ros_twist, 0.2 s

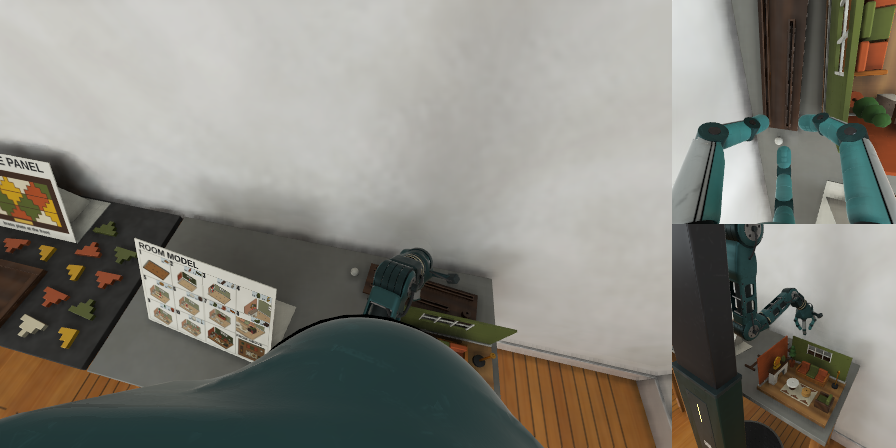R 439 -92 201, 22 -6 -97, -81 55 -22, 42, tips 0 -29 152, 25 14 152, -26 15 152. Base. Camera 98 17 922, 54 13 -83, 24 -97 0

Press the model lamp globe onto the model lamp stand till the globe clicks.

twist: {linear: {x: 0.102, y: 0.235, z: -0.105}, angular: {x: 0.02, y: 0.13, z: 0.61}}
gripper: {position: 0.042}
thumb: {thumb_x: 0.000, thumb_y: 0.000, thumb_z: 0.000}
index: {index_x: 0.000, index_y: 0.000, index_z: 0.000}
middle: {middle_x: 0.000, middle_y: 0.000, middle_z: 0.000}
cmd_vel: {linear: {x: 0.000, y: 0.000}, angular: {z: 0.00}}
